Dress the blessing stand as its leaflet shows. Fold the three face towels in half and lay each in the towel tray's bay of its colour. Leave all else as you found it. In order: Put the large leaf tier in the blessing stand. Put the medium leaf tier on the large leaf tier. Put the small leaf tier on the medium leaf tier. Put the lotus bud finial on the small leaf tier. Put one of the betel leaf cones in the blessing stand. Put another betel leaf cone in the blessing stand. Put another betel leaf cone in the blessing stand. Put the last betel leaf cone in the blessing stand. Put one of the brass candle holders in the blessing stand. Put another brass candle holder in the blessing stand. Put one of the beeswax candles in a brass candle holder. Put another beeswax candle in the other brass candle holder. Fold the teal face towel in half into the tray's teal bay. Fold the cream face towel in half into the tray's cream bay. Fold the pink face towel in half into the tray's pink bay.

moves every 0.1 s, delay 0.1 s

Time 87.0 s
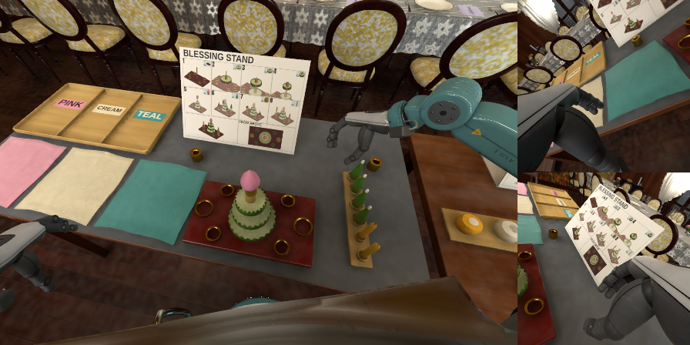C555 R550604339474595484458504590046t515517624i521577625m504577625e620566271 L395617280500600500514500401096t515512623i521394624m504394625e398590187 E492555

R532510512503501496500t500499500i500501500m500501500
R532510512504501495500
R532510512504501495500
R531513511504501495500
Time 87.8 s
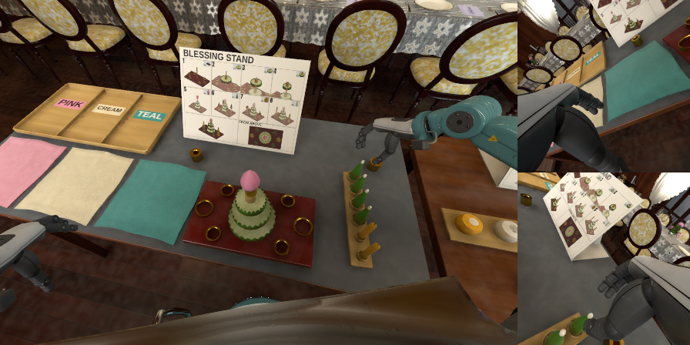C555 R574618349484598493461500592046t515516624i521578625m504578625e624562266 L395617280500600500514500401096t515512623i521394624m504394625e398590187 E492555

R501536501e499488512
R501536500e497491514
R501533499e496492515
R500529499e495493515
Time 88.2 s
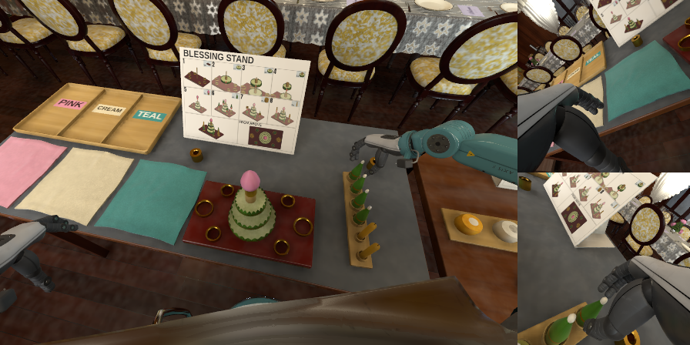C555 R575633349484598493461500592046t515516624i521578625m504578625e623559271 L395617280500600500514500401096t515512623i521394624m504394625e398590187 E492555

R500522499e495494513
R500515499e496496510
R501508499e498497506
Re500498501
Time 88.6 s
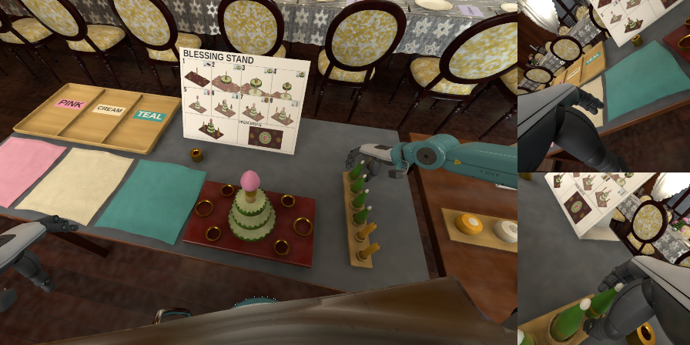C555 R575641349484599493461500592046t515516624i521578625m504578625e621557276 L395617280500600500514500401096t515512623i521394624m504394625e398590187 E492555

hold
hold
Rt500503500i500497500m500497500
Rt500505500i500495500m500495500
Ri500495500m500495500
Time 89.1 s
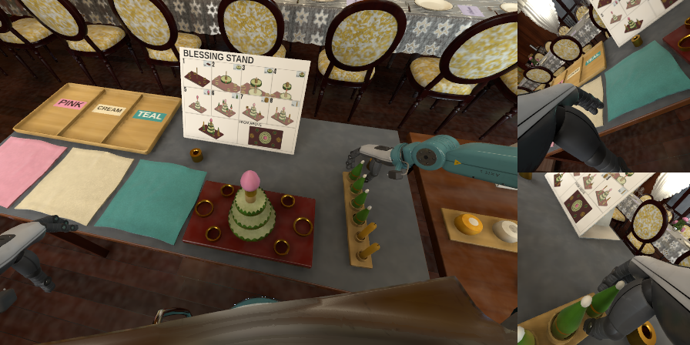C555 R575642349484599493461500592044t515518624i521576625m504576625e621556277 L395617280500600500514500401096t515512623i521394624m504394625e398590187 E492555

Rt500504500i500495500m500495500
Rt500504500i500495500m500495500
Ri500495500m500495500
Rt500504500i500495500m500495500
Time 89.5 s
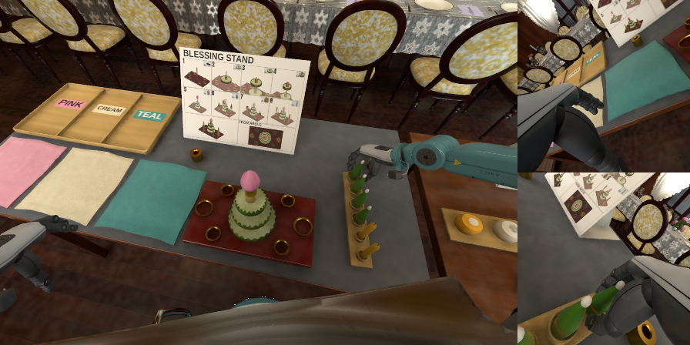C555 R575642349484599493461500592032t515523624i521569625m504570625e621556277 L395617280500600500514500401096t515512623i521394624m504394625e398590187 E492555

Rt500504500i500495500m500495500
Rt500504500i500495500m500495500
Rt500504500i499500500m500495500
Rt499500500i500498500m500499500
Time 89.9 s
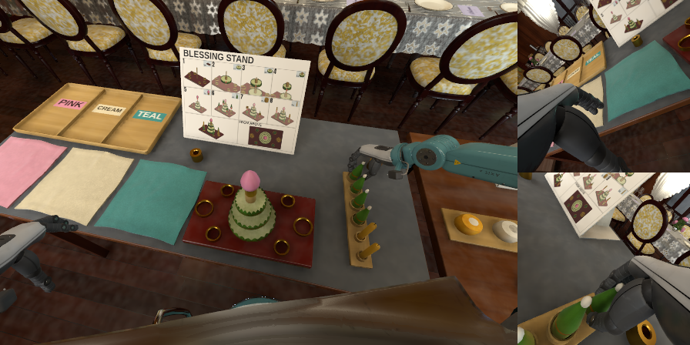C555 R575642349484599493461500592024t515526624i521565626m504564626e621556277 L395617280500600500514500401096t515512623i521394624m504394625e398590187 E492555

Rt500506499i500495499m500499499
Rt501511497i500490497m500497498
Ri499492497
Rt501512497i499491497m500495498
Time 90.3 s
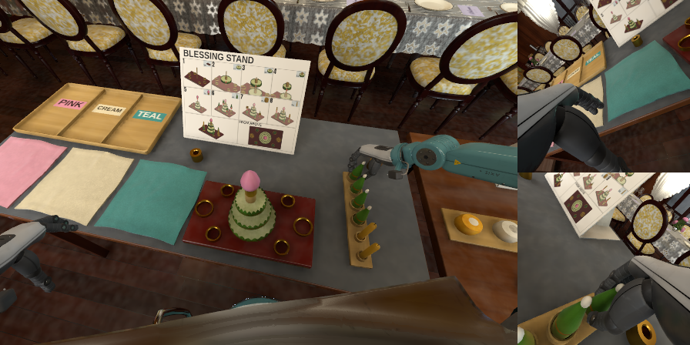C555 R575642349484599493461500592022t515527624i522564625m504564625e621556277 L395617280500600500514500401096t515512623i521394624m504394625e398590187 E492555

Rm500496499
R500497500i500490498
R500491500t501512497m500496499
R500482500500501500500t501513497
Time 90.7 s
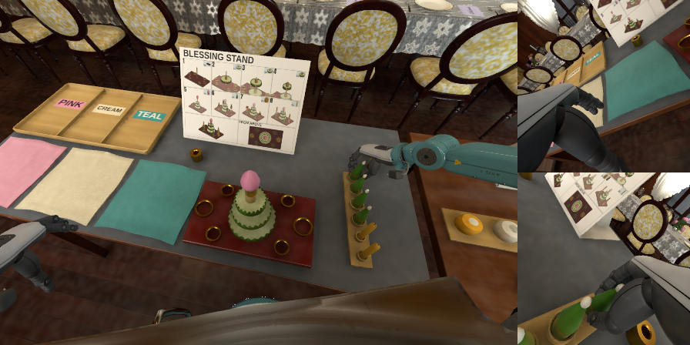C555 R575641349484599493461500592021t515528624i522564626m504563625e621556276 L395617280500600500514500401096t515512623i521394624m504394625e398590187 E492555

R500474500
R500469500500501500500i499490497
R500466500500501500500t502514497
R497466499500501500500t502514496
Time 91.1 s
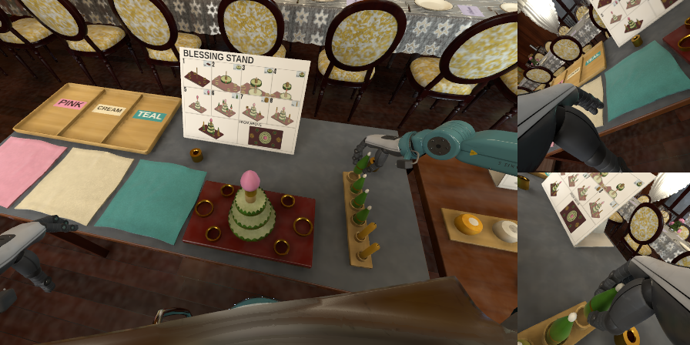C555 R575630349484599494462500593021t515528624i522564626m504563625e624552274 L395617280500600500514500401096t515512623i521394624m504394625e398590187 E492555

R491468496500501500500m500496499
R483476493
R474488489t502515496i499488496m500495498
R469498487500499500500
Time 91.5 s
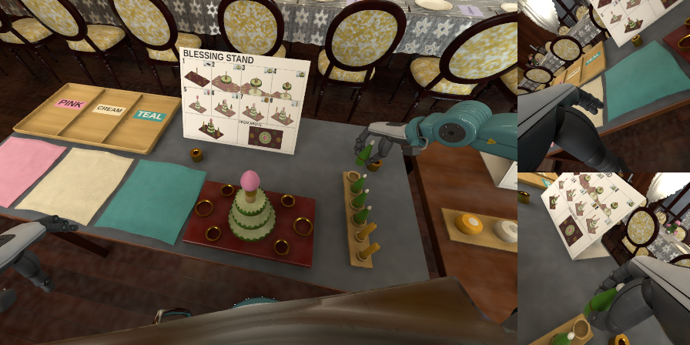C555 R570618347484599494463500593021t515528624i522564626m504563625e626548271 L395617280500600500514500401096t515512623i521394624m504394625e398590187 E492555

R467502486
R466503486500498501500
R467504486
R467504485
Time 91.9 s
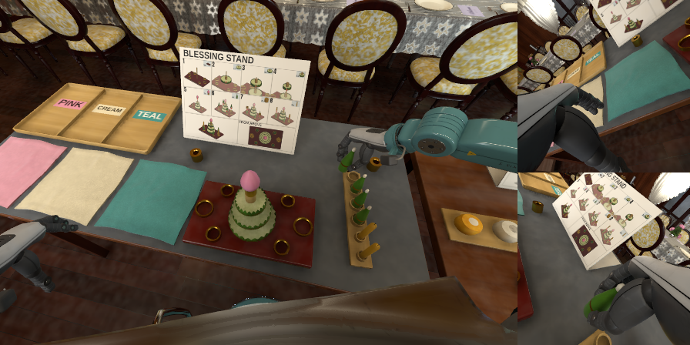C555 R556618341484599494461499592020t515528624i522564626m504562625e624550273 L395617280500600500514500401096t515512623i521394624m504394625e398590187 E492555

R467504485499499500500
R467504486500498500500
R467504486500498500500
R467503486e487511515
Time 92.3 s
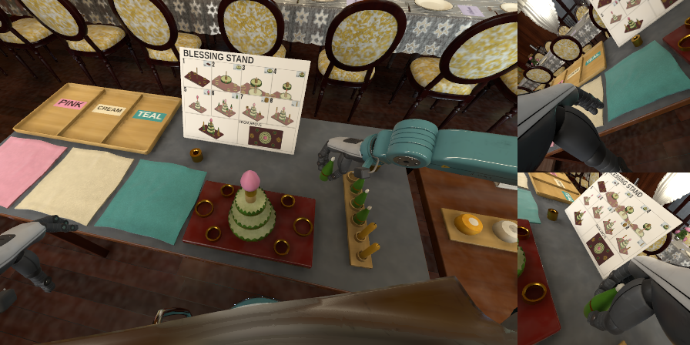C555 R542620335484599493460500592020t515528624i522564626m504562625e621555278 L395617280500600500514500401096t515512623i521394624m504394625e398590187 E492555

R467503486500499500500t503516495
R468505486500498500500
R468509486
R472514488
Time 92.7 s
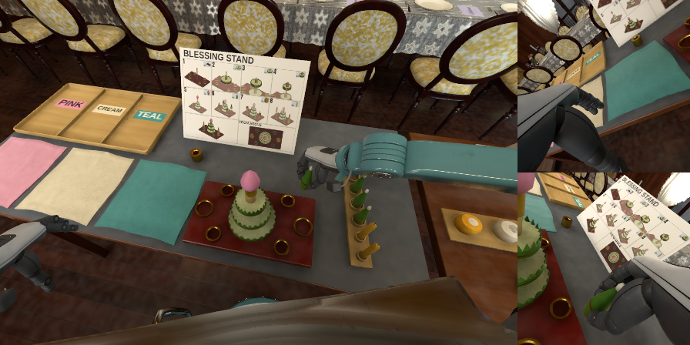C555 R528622329484599493458500591020t515528624i522564626m504562625e615561284 L395617280500600500514500401096t515512623i521394624m504394625e398590187 E492555

R479519491
R486519494
R492515497
R496509498
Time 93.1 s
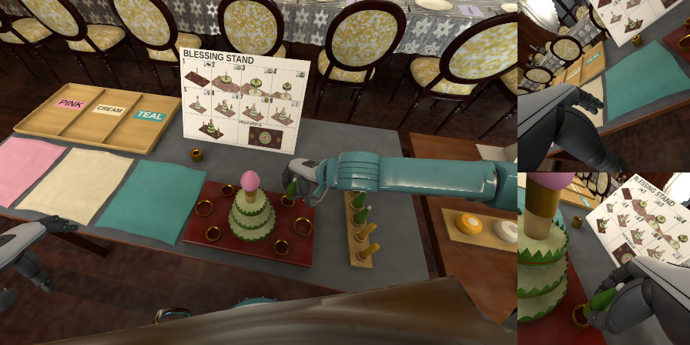C555 R520630325485599493458500591020t515528624i522564626m504562625e608568288 L395617280500600500514500401096t515512623i521394624m504394625e398590187 E492555

hold
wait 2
R500501500
R500502500
R500504501
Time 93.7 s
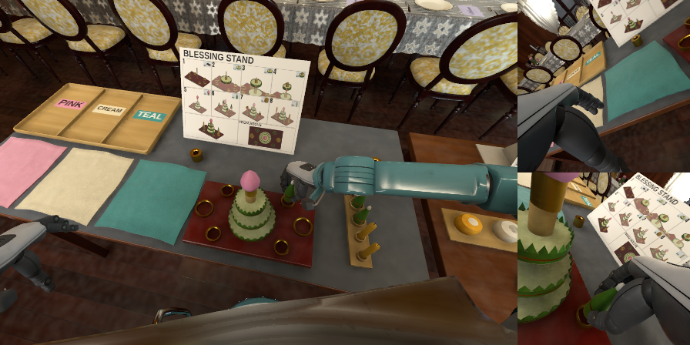C555 R519631325484599493458500591020t515528624i522564626m504562625e607570288 L395617280500600500514500401096t515512623i521394624m504394625e398590187 E492555

R500505501499499500500
R500506501499499499500
R500506501
R500506500
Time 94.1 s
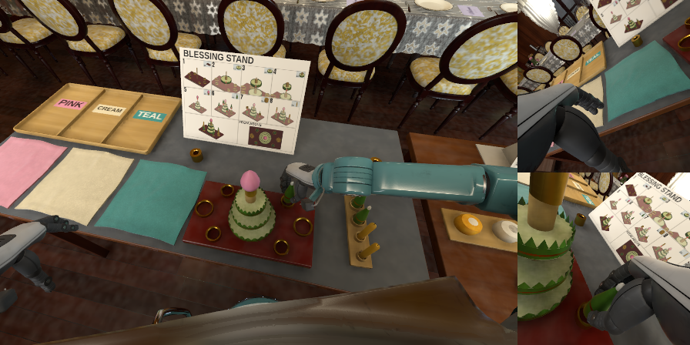C555 R519633325485599492457501590020t515528624i522564626m504562625e606570288 L395617280500600500514500401096t515512623i521394624m504394625e398590187 E492555

R500505500499500500500
R500505500
R500505501
R500506500
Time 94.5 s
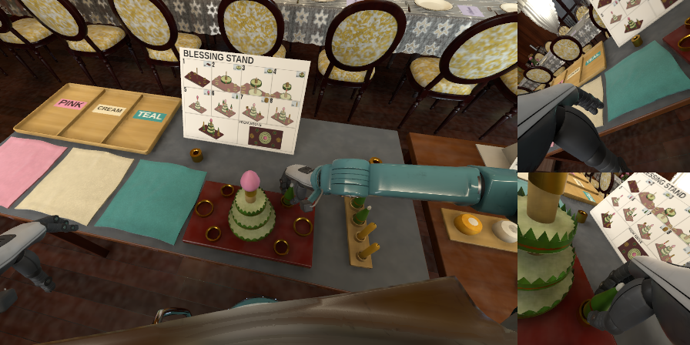C555 R519636325486599491457502590020t515528624i522564626m504562625e606571288 L395617280500600500514500401096t515512623i521394624m504394625e398590187 E492555

R500506500
R500506500
R500506500
R500506500
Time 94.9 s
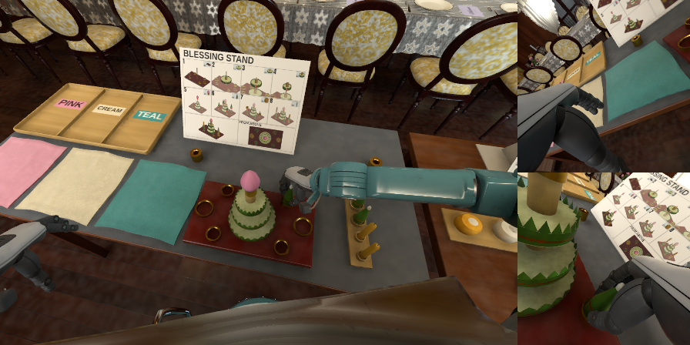C555 R519638325485599491457502590020t515528624i522564626m504562625e605572288 L395617280500600500514500401096t515512623i521394624m504394625e398590187 E492555

R500506500
R500500500t502516496i498488496m501497499
hold
hold
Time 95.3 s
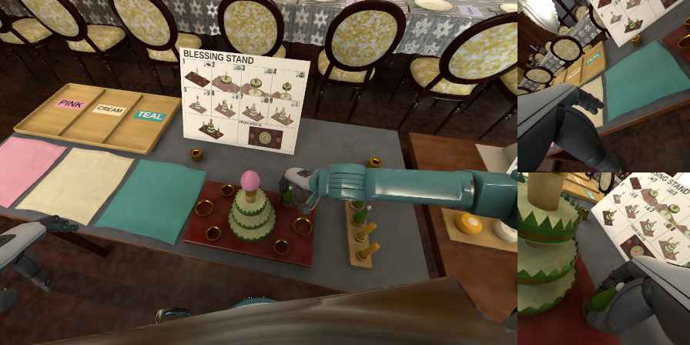C555 R519639326485599491457502590020t515527624i522563625m504562625e605573288 L395617280500600500514500401096t515512623i521394624m504394625e398590188 E492555

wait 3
Rt501510498i500493498m500498500
Rt500502500i500499500m500499500
Rt500499500i500501500m500501500
Rt500499500i500501500m500502500
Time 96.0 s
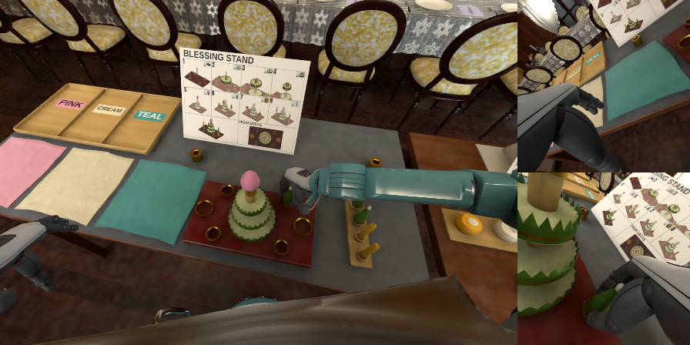C555 R519639326485599491457502590022t515526625i521564626m504562625e605573288 L395617280500600500514500401096t515512623i521394624m504394625e398590187 E492555

Rt500498500i500502500m500503500
Rt500498500i500502500m500503500
Rt500493500i500508500m500508500
Rt500490500i500512500m500512500
Rt500493500
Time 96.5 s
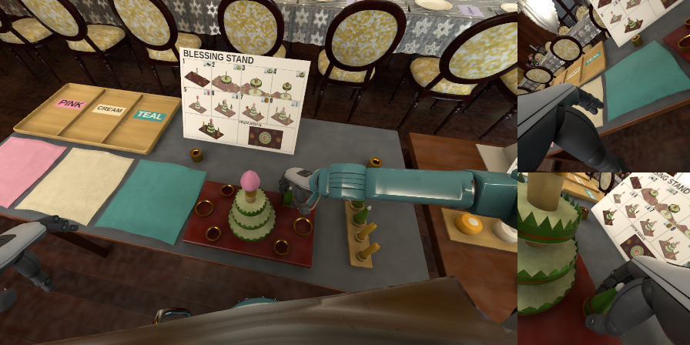C555 R519639325486599491457502590034t515521625i521570626m504569625e605573288 L395617280500600500514500401096t515512623i521394624m504394625e398590187 E492555

Ri500505500m500506500
hold
hold
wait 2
R501493500
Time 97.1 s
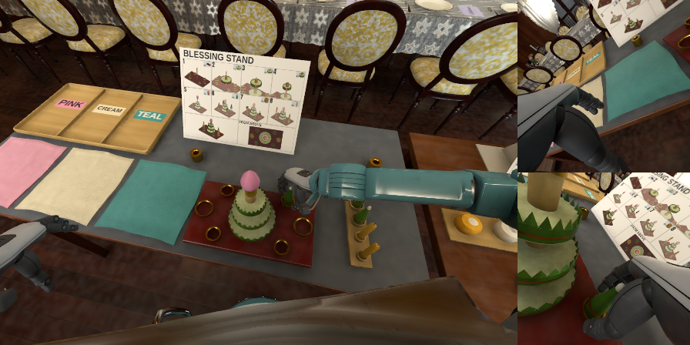C555 R519639325486599491457502590047t515516625i521578626m504577625e605573288 L395617280500600500514500401096t515512623i521394624m504394625e398590187 E492555

R501485500
R502477501
R501470501
R502465501
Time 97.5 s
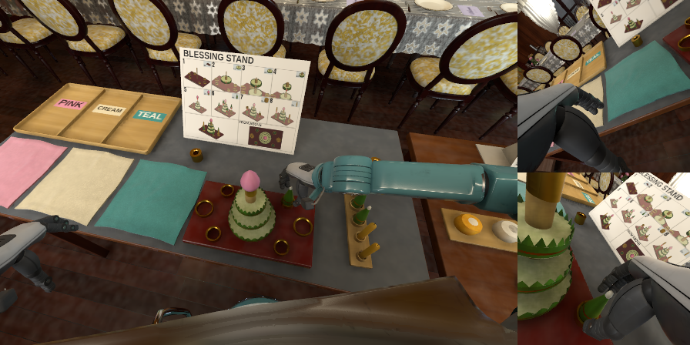C555 R520632326485599491457502590047t515516625i521578626m504577625e606570288 L395617280500600500514500401096t515512623i521394624m504394625e398590187 E492555

R505463501
R513467503500501500500
R522475505500502500500
R531486506500502500500
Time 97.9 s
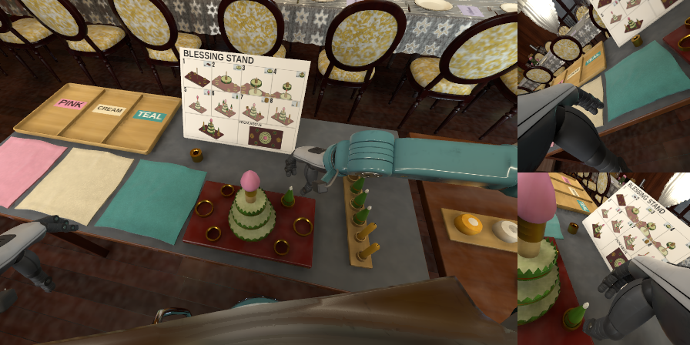C555 R524617327485599491458502591047t515516625i521578626m504578625e611563288 L395617280500600500514500401096t515512623i521394624m504394625e398590187 E492555

R536494507500502500500
R538498508500502501500
R538500508501503501500
R538500508501503500500
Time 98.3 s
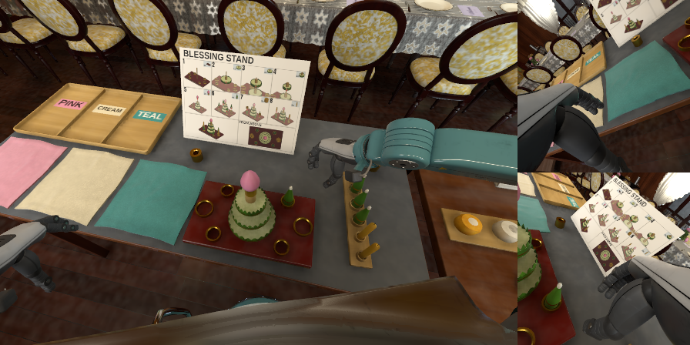C555 R539615330484598492461501592047t515516625i521578626m504578625e620555280 L395617280500600500514500401096t515512623i521394624m504394625e398590187 E492555

R538500508500503500500
R538499508500502500500
R538499508500502500500
R535499507500502500500
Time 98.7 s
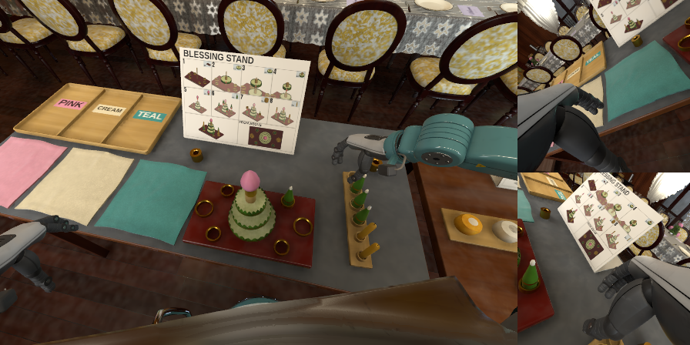C555 R555614333484598494464500593047t515516625i521578626m504578625e626549271 L395617280500600500514500401096t515512623i521394624m504394625e398590187 E492555

R530500506501502500500
R523500504501502500500
R515500503
R507500502
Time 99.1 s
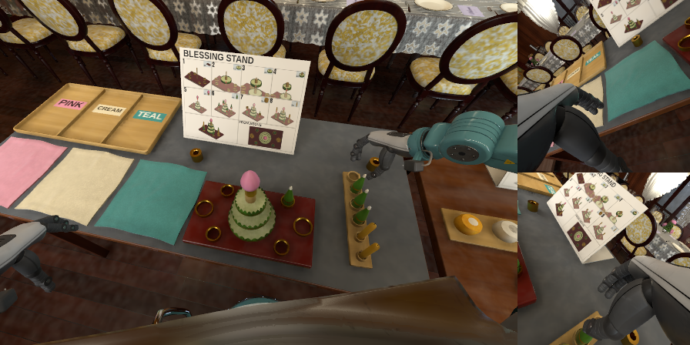C555 R566614335483598495467499594047t515516625i521578626m504578625e629544264 L395617280500600500514500401096t515512623i521394624m504394625e398590187 E492555

R502500501
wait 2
R499500500
R497500501 B499499499
R495500502 B499497498
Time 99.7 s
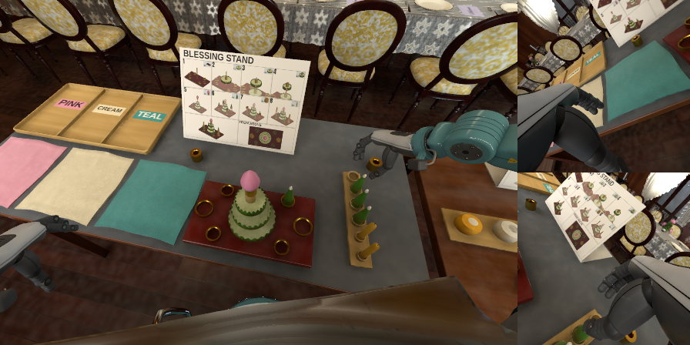C555 R567614336484599495467499594047t515516625i521578626m504578625e629544264 L395617280500600500514500401096t515512623i521394624m504394625e398590187 E492555

R494500502 B498496497
R492501504500499500500 B498495496
R489500505 B497494495
R486500506500499500500 B496493494
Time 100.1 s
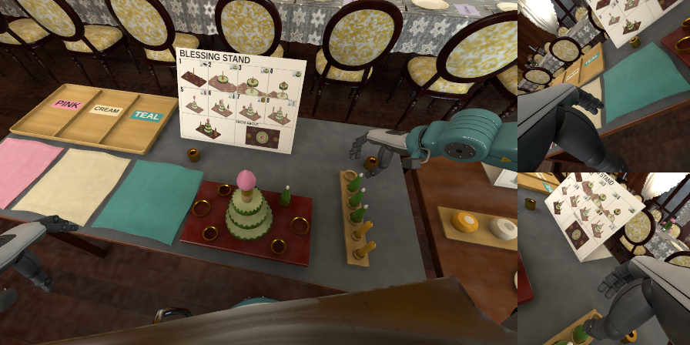C555 R565614337484599495467499594047t515516625i521578626m504578625e628545266 L395617280500600500514500401096t515512623i521394624m504394625e398590187 E492555

R485500506500499500500 B496492493
R483500506500498500500 B495491492
R481500508500498500500 B495490491
R479499508500498500500 B495489490
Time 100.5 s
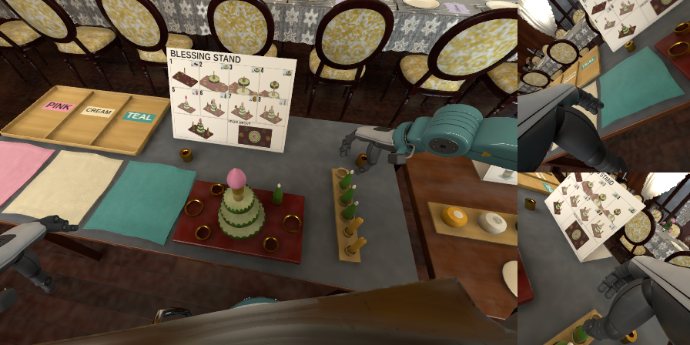C555 R558614339484599494465500594047t515516625i521578626m504578625e626549271 L395617280500600500514500401096t515512623i521394624m504394625e398590187 E492555

R478500508500498500500e489506519 B494488490
R476500509500498500500 B493487490
R475500509500498500500 B493487489
R474500508500497500500 B493486488
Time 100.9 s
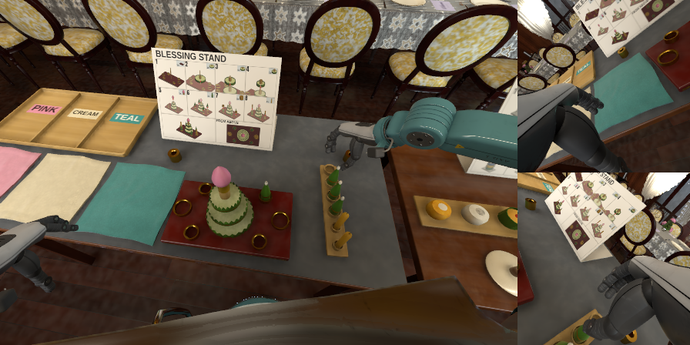C555 R549614343484599494462500592047t515516625i521578626m504578625e621552279 L395617280500600500514500401096t515512623i521394624m504394625e398590187 E492555

R474500509500497500500 B493486488
R473500509500497500500 B493486488
R472500509500498500500 B493486488
R471499509501498500500 B493485488
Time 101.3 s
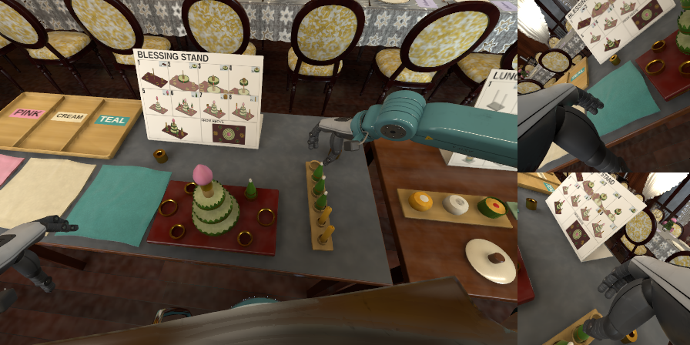C555 R538614347484598492458500591047t515516625i521578626m504578625e615556287 L395617280500600500514500401096t515512623i521394624m504394625e398590187 E492555

R472500508501498500500 B492485488
R473500508500497500500 B492485488
R473500507500497500500 B493486488
R473500507500498501500 B493486488
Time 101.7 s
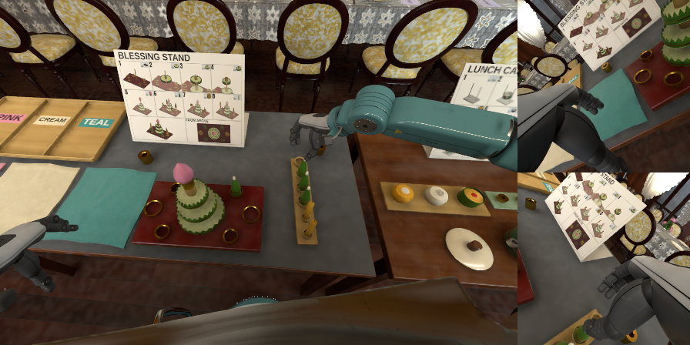C555 R526614350485599492455500589047t515516625i521578626m504578625e606559295 L395617280500600500514500401096t515512623i521394624m504394625e398590187 E492555

R473500507500498500500 B493487488
R475499506500498500500 B494487489
R476500505501498500500 B494488490
R478500505501498500500 B494489490
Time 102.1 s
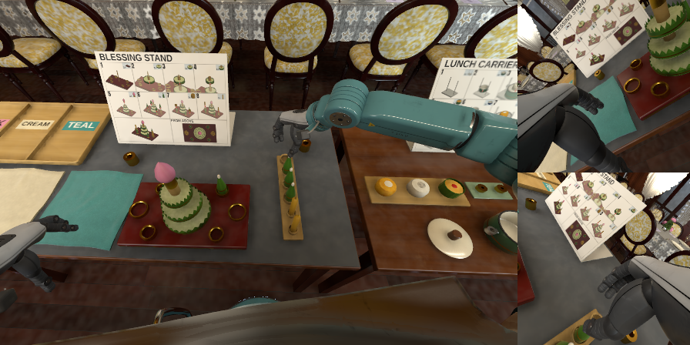C555 R514614353485598491452500588047t515516625i521578626m504578625e597561301 L395617280500600500514500401096t515512623i521394624m504394625e398590188 E492555

R479500505500498500500 B494489491
R481500504500498500500 B495490492
R483500504500498500500 B496491493
R485500503 B496492493
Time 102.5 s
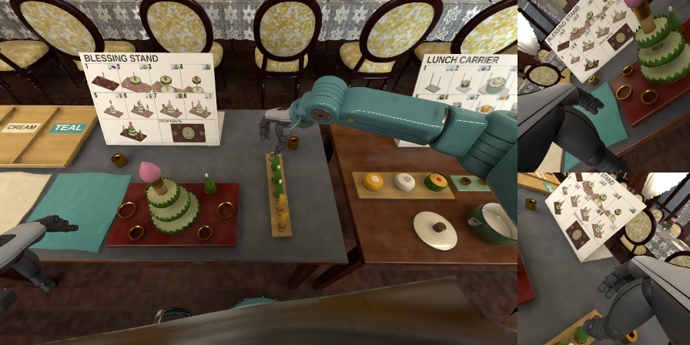C555 R505614355485598491449500586047t515516625i521578626m504578625e590562305 L395617280500600500514500401096t515512623i521394624m504394625e398590187 E492555

R486500502500499500500 B497493494
R490500502 B497495495
R492500502500499500500 B498496496
R493500501 B499497498
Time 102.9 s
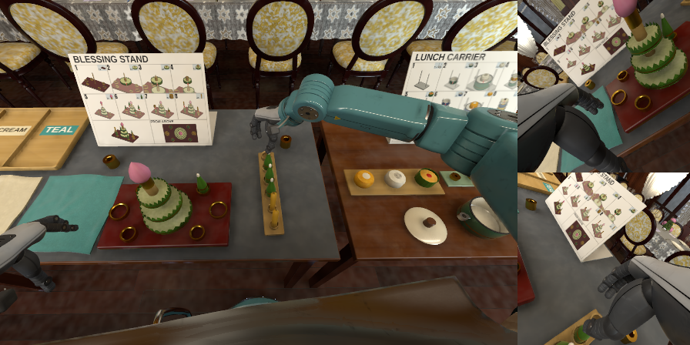C555 R500614356485598491448500585047t515516625i521578626m504578625e585563307 L395617280500600500514500401096t515512623i521394624m504394625e398590187 E492555

B499498499
hold
R500500500
hold
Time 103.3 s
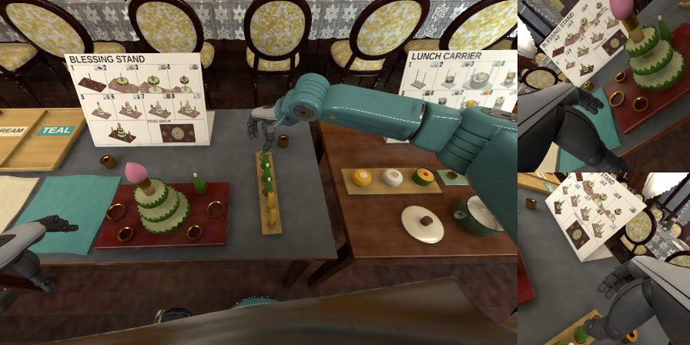C555 R498614356485599491447500585047t515516625i521578626m504578625e583563308 L395617280500600500514500401096t515512623i521394624m504394625e398590187 E492555

hold
hold
R501501500
R503504501500498500500
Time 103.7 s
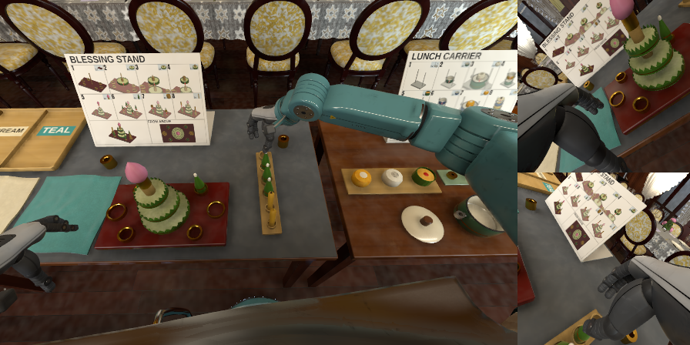C555 R498614357485599491447500585047t515516625i521578626m504578625e583563308 L395617280500600500514500401096t515512623i521394624m504394625e398590187 E492555

R507509503500496500500
R510515504500494500500
R512520505500493500500
R510525504500494500500
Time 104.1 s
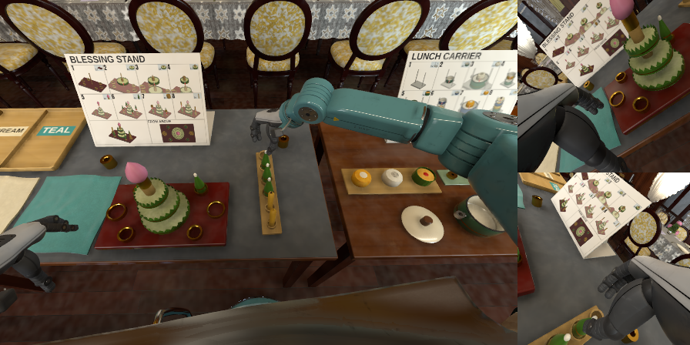C555 R501619358486599490442500581047t515516625i521578626m504578625e585563307 L395617280500600500514500401096t515512623i521394624m504394625e398590187 E492555

R507529503
R503531501500499500500
R501532500
R500529500
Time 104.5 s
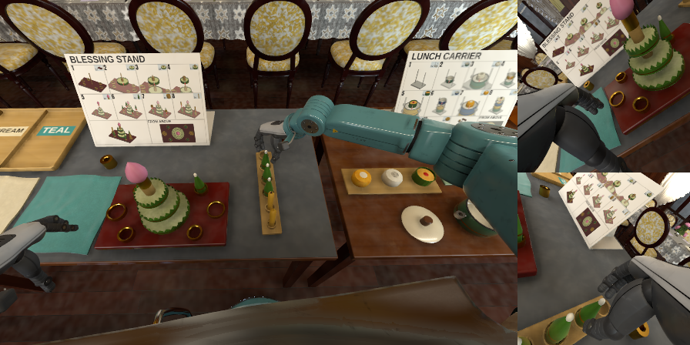C555 R504631359487598489438501579047t515516625i521578626m504578625e584567305 L395617280500600500514500401096t515512623i521394624m504394625e398590187 E492555

R500525500
R500518500
R500512500
R500506500
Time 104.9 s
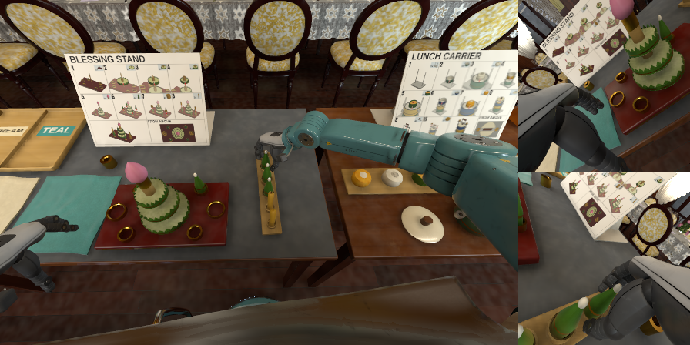C555 R504641359487598489439500579047t515516625i521578626m504578625e581572304 L395617280500600500514500401096t515512623i521394624m504394625e398590187 E492555

hold
hold
Rt500505500i500496500m500497500
Rt500507500i500494500m500495500
Ri500494500
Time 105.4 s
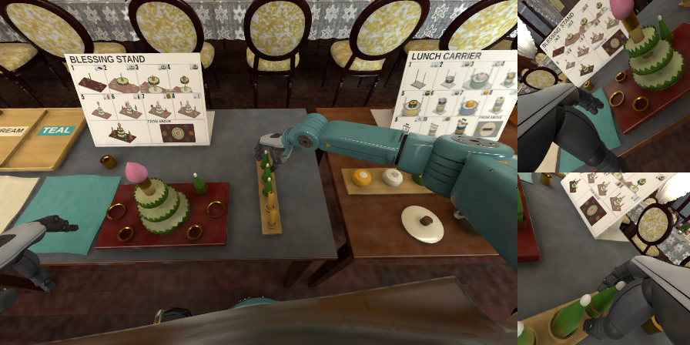C555 R504642359487598489439500579043t515518625i521576626m504576625e581573304 L395617280500600500514500401096t515512623i521394624m504394625e398590187 E492555

Rt500505500i500494500m500495500
Rt500504500i500494500m500495500
Rt500504500i500493500m500495500
Rt500505500i500493500m500495500
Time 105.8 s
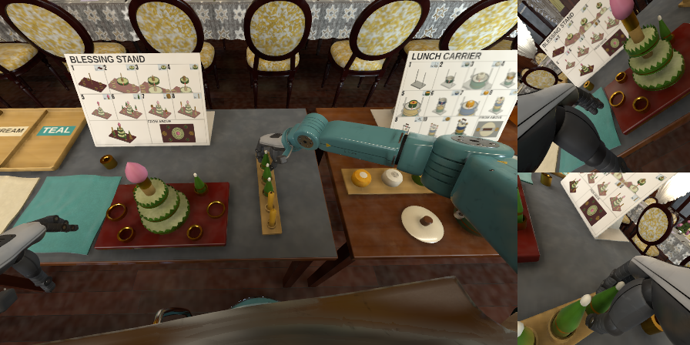C555 R504642359487598489439500579029t515524625i521568626m504569625e581573304 L395617280500600500514500401096t515512623i521394624m504394625e398590187 E492555

Rt500505500i500493500m500495500
Rt500501500i500499499m500495500
Rm500495500
Rt500502499i500497499m501500500
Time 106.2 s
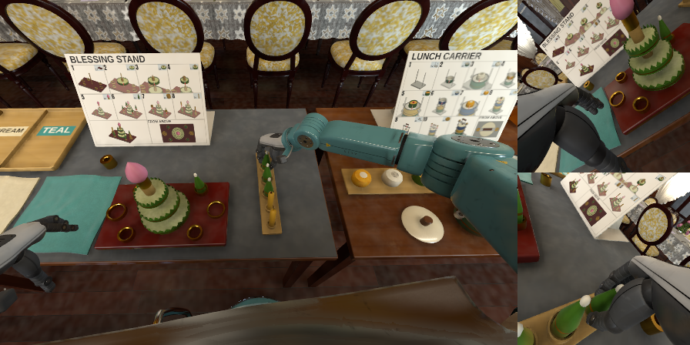C555 R504642359487598489439500579024t515526625i521565626m504564625e581573304 L395617280500600500514500401096t515512623i521394624m504394625e398590187 E492555

Rt501509498i500491498m500499499
Rt501514497i499489498m500498499
Rm500497499
Ri499489497m500497499
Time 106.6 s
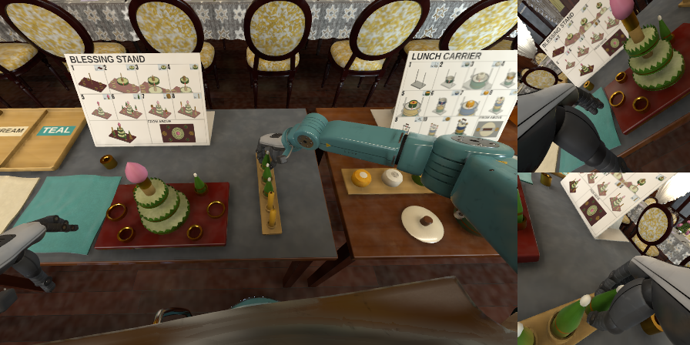C555 R504642359487598489439500579021t515528625i522564626m504564625e581573304 L395617280500600500514500401096t515512623i521394624m504394625e398590187 E492555

hold
R500497500
R500491500t501513497m500496499
R500481500
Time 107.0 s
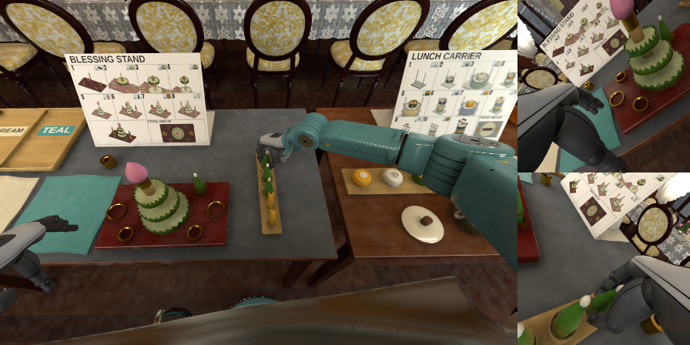C555 R504641359487598489439500579021t515528625i522564626m504564625e581573304 L395617280500600500514500401096t515512623i521394624m504394625e398590187 E492555

R501472500500501500500
R500466500
R500463500500501500500t502514496
R497462498500502500500m501496498
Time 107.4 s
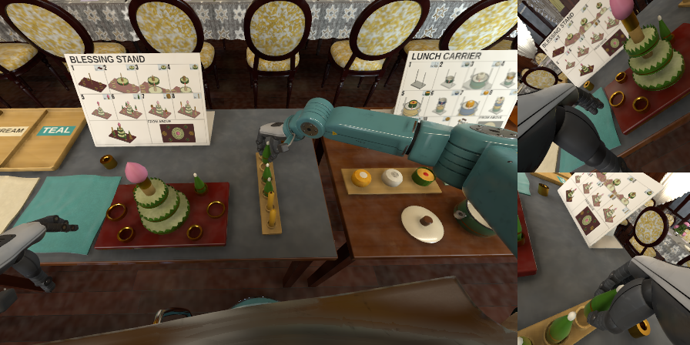C555 R504629359486599490439500579021t515528625i522564626m504563625e584568305 L395617280500600500514500401096t515512623i521394624m504394625e398590187 E492555

R491466492500503501500i499488496
R484476484500504500500t502515496
R477488478500505500500
R472498474500505500500t502517495i499488496
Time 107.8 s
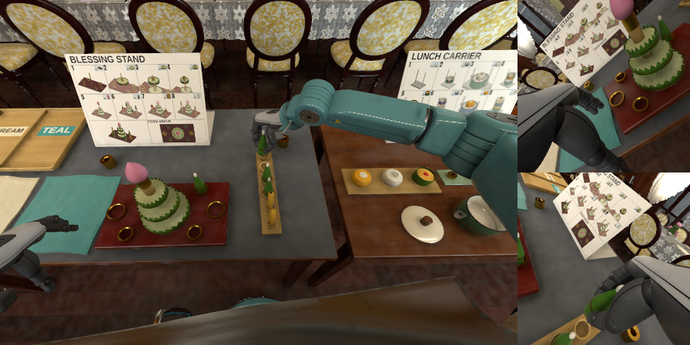C555 R499616354486599491444500583021t515527625i522563626m504563625e586563306 L395617280500600500514500401096t515512623i521394624m504394625e398590187 E492555

R471502473499505500500i499487496
R472503473499505500500
R473504472500504500500t503517495
R474505470500505500500
